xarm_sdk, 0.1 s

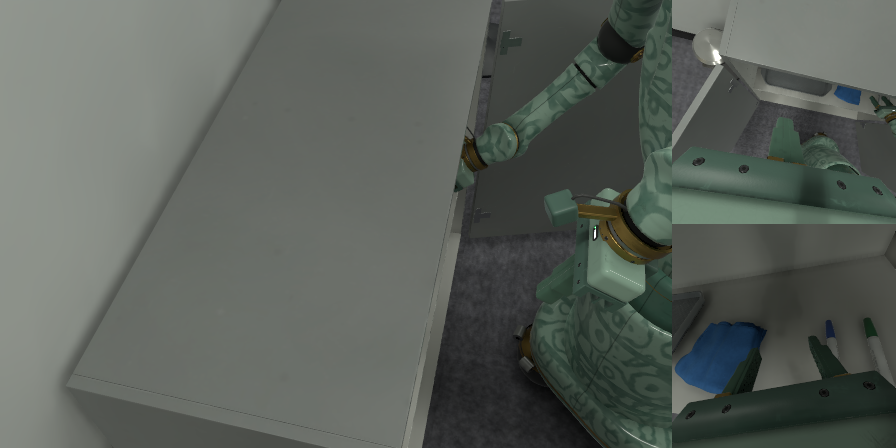R 290 -487 540, 70 -44 -56, -54 -84 -1, 66. L 527 74 991, 29 -31 -90, -72 -70 1, 0. Camera 914 337 1613, -29 -58 -76, -86 50 -6
right.set_servo_cartesian([290.4, -487.5, 540.4, -178.8, -55.6, -33.8])
right.set_gripper_position(514)
left.set_servo_cartesian([527.2, 73.7, 990.8, 179.6, -25.3, -45.6])
left.set_gripper_position(0)

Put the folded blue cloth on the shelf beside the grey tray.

right.set_servo_cartesian([279.8, -497.3, 538.3, -179.9, -59.6, -29.5])
right.set_gripper_position(459)
left.set_servo_cartesian([527.4, 73.4, 991.0, 179.6, -25.2, -45.6])
